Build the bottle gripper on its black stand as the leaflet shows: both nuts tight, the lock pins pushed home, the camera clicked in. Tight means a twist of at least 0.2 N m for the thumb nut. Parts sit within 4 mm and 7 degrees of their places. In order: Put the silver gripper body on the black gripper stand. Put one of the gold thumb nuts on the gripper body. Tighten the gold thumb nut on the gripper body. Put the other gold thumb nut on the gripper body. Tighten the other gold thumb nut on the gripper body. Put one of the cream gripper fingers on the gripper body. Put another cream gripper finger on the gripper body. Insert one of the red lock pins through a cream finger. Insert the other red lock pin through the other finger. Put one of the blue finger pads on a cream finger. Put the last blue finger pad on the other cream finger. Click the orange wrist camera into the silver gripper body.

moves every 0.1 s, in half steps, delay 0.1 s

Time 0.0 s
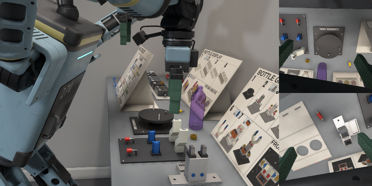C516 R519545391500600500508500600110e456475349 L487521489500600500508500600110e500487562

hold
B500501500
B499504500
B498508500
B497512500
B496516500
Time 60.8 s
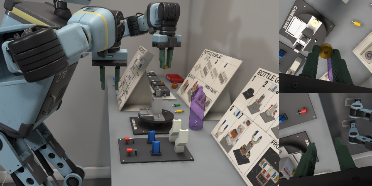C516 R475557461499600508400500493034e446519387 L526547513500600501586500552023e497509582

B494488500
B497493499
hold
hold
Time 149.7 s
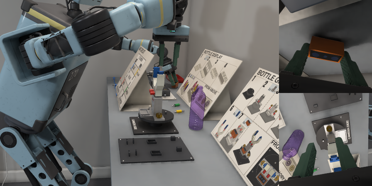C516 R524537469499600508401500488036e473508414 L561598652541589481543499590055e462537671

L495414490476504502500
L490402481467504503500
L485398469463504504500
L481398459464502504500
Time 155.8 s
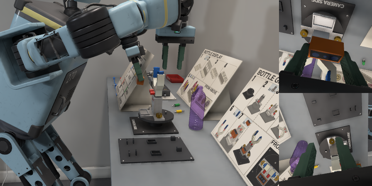C516 R526536453499600508401500488036e474507399 L503560499534594500491503600055e506502573

L520582490505496485500e505536462
L512562496503498491500e504528476
L506550500e504528489
L504534499e504520495
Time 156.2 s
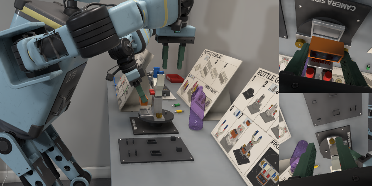C516 R526537453498600508401499488036e474508399 L507580496544589506487499599055e507510563

L502516501e502508501
hold
hold
hold
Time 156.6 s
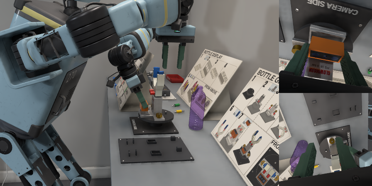C516 R526536454499600508401500488036e474507399 L507583496544589506487500599055e508511563

L500500500
L501502498500502500500
L501506496
L503508497
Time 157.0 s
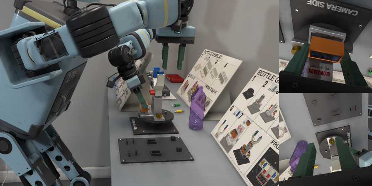C516 R526537453499600508401500488036e474507399 L507583496544589506488500599055e508511563

L501512498
L500512500
L500512500
L500510500
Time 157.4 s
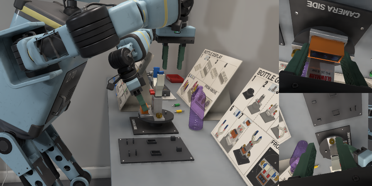C516 R526537453499600508401500488036e474507399 L507585496544589506488500599055e508513562

L500510500
L498512499
L500500500
hold
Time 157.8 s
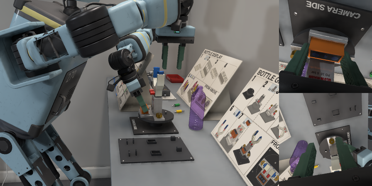C516 R526536454499600508401500488036e474507399 L508586496545589506488499599055e508513562

hold
hold
hold
hold
L498500499500500500515
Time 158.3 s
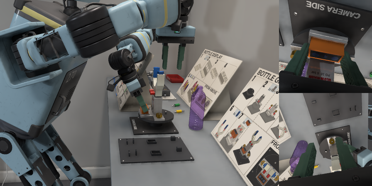C516 R526536453499600508401500488036e474507399 L508586496545589506488499599055e508513562

hold
hold
hold
L500496500
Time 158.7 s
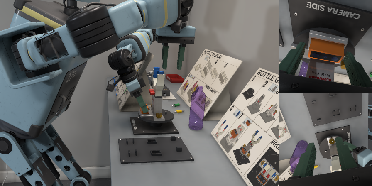C516 R526536453499600508401500488036e474507399 L507586496545589506488499599070e508513562

L492482499
L484466498
L478456496
L477450500500500500520
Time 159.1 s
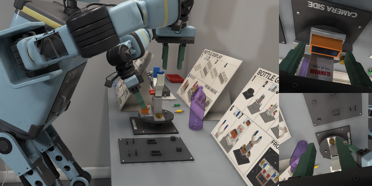C516 R526536453499600508401500488036e474507399 L504580496545589506488500599070e507510562

L474440512
L475434527498500499500e492456527
L477436545e493454544
L480444556502500501500
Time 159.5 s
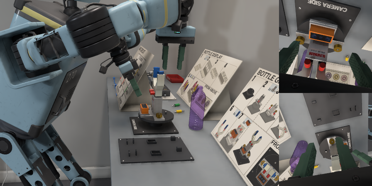C516 R526537453499600508401500488036e474507399 L500568500545589505488501599090e506504565

L485458548
L489470530
L495486515
hold
